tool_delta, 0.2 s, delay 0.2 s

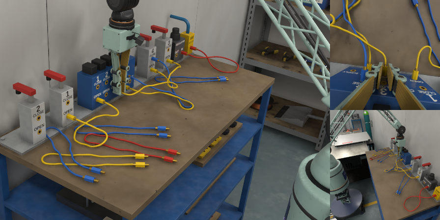R -105 760 1522, 0 100 0, -52 0 -85, 15. Base. Camera 823, 4 48 87, 100 -9 0

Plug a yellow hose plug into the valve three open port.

R501500500500500500511 B500500500
